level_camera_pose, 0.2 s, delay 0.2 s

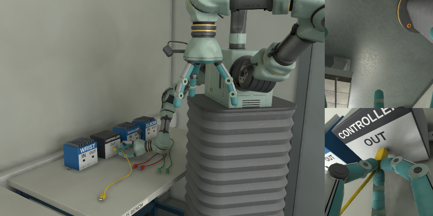R -227 581 1550, -97 17 15, 22 89 40, 6, tips 0 -11 146, 10 6 146, -9 5 146. L 98 143 750, 0 100 0, -19 0 98, 142, tips 0 82 147, 71 -41 147, -71 -41 147. Base. Camera 627, 0 22 98, 100 -1 0
R443645638403517515522589540006t500500500i500500500m500500500 L525536438500600500481500598142t500500500i500500500m500500500 B500500500

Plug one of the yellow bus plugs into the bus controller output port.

R441645639403517515522589540000t500506498i494496497m507497497 L525536437
